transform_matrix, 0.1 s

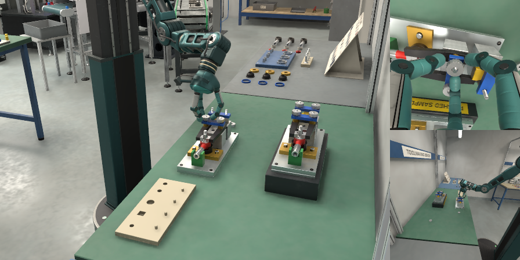R 562 -120 128, 0 0 -100, -9 100 0, 34, tips 0 -25 152, 22 13 153, -22 13 152. Base. Camera 1481 -1060 699, -65 63 -43, 70 71 -2
matrix: -0.996 -0.085 -0.002 0.562 -0.085 0.996 -0.004 -0.120 0.002 -0.004 -1.000 0.128; gripper: 0.034; thumb: 0.000 -0.025 0.152; index: 0.022 0.013 0.153; middle: -0.022 0.013 0.152
base: 0.000 0.000 0.000

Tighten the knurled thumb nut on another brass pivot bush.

matrix: -0.996 -0.090 0.001 0.563 -0.090 0.996 -0.004 -0.119 -0.001 -0.004 -1.000 0.126
